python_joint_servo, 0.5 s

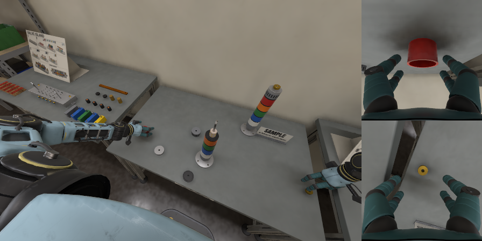R joints 80 51 -119 57 106 -55 -115, 514 -453 75, 1 0 -100, -46 89 -1, 80, tips 19 -48 131, 19 48 131, -19 48 131, -19 -48 131. L joints 24 75 -72 90 -10 -11 2, 477 429 41, 69 -7 -72, 9 100 0, 80, tips 18 48 131, 19 -48 131, -19 -48 131, -19 48 131. Torso joints 760. Base. Camera 123 31 714, 57 26 -78, 41 -91 0
right.servo_j([1.392, 0.898, -2.077, 0.996, 1.851, -0.964, -2.005])
right.gripper.move(0.080)
right.move_thumb(0.019, -0.048, 0.131)
right.move_index(0.019, 0.048, 0.131)
right.move_middle(-0.019, 0.048, 0.131)
right.move_ring(-0.019, -0.048, 0.131)
left.servo_j([0.427, 1.302, -1.257, 1.571, -0.183, -0.190, 0.028])
left.gripper.move(0.080)
left.move_thumb(0.018, 0.048, 0.131)
left.move_index(0.019, -0.048, 0.131)
left.move_middle(-0.019, -0.048, 0.131)
left.move_ring(-0.019, 0.048, 0.131)
torso.move(0.760)
base.move(0.000, 0.000, 0.000)

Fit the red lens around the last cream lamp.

right.move_middle(-0.019, 0.048, 0.132)
right.move_ring(-0.019, -0.047, 0.131)
left.servo_j([0.425, 1.306, -1.255, 1.568, -0.184, -0.184, 0.030])
left.gripper.move(0.072)
left.move_thumb(0.019, 0.044, 0.131)
left.move_index(0.019, -0.044, 0.131)
left.move_middle(-0.019, -0.043, 0.131)
left.move_ring(-0.019, 0.044, 0.131)
